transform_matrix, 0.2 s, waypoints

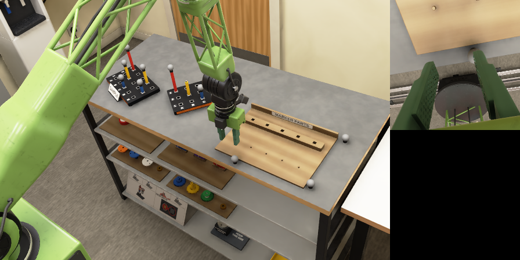R 772 -84 74, 0 0 -100, 6 -100 0, 44. Base. Camera 32 -697 1034, 51 53 -68, 61 -78 -15
matrix: 0.998 0.062 -0.001 0.772 0.062 -0.998 -0.001 -0.084 -0.001 0.001 -1.000 0.074; gripper: 0.044
base: 0.000 0.000 0.000

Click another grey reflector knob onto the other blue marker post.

matrix: 1.000 0.010 -0.001 0.754 0.010 -1.000 -0.001 -0.110 -0.001 0.001 -1.000 0.061; gripper: 0.043
